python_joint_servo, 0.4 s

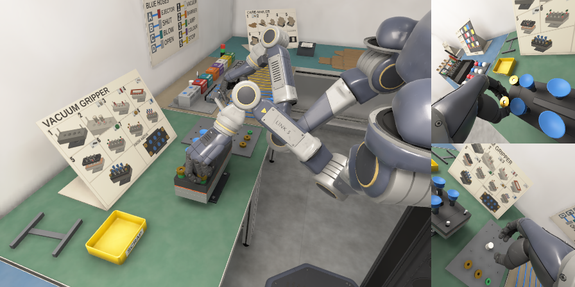R joints -21 50 45 111 -14 -115 -43, 490 -248 993, 1 0 -100, 98 21 1, 32, tips 15 23 124, 24 70 125, 7 70 126, -10 40 66, -21 39 60. L joints -73 48 54 100 -75 -98 43, 453 91 935, 0 -1 -100, -60 -80 0, 18, tips 14 -30 124, 24 -63 126, 6 -63 125, -10 -41 57, -21 -40 52. Torso joints 555. Base. Camera 210 572 1411, 32 -75 -57, -92 -40 0
right.servo_j([-0.369, 0.871, 0.778, 1.930, -0.251, -2.008, -0.759])
right.gripper.move(0.032)
right.move_thumb(0.015, 0.023, 0.124)
right.move_index(0.024, 0.070, 0.125)
right.move_middle(0.007, 0.070, 0.126)
right.move_ring(-0.010, 0.040, 0.066)
right.move_little(-0.021, 0.039, 0.060)
left.servo_j([-1.273, 0.837, 0.939, 1.754, -1.310, -1.717, 0.754])
left.gripper.move(0.018)
left.move_thumb(0.014, -0.030, 0.124)
left.move_index(0.024, -0.063, 0.126)
left.move_middle(0.006, -0.063, 0.125)
left.move_ring(-0.010, -0.041, 0.057)
left.move_little(-0.021, -0.040, 0.052)
torso.move(0.555)
base.move(0.000, 0.000, 0.000)

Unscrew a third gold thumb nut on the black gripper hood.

right.servo_j([-0.369, 0.871, 0.778, 1.933, -0.251, -2.010, -0.759])
right.move_thumb(0.015, 0.024, 0.124)
right.move_middle(0.007, 0.071, 0.126)
right.move_ring(-0.010, 0.040, 0.065)
left.servo_j([-1.246, 0.878, 0.927, 1.670, -1.400, -1.775, 0.909])
left.gripper.move(0.014)
left.move_index(0.024, -0.063, 0.125)
left.move_middle(0.006, -0.063, 0.126)
left.move_ring(-0.009, -0.042, 0.057)
left.move_little(-0.021, -0.041, 0.051)
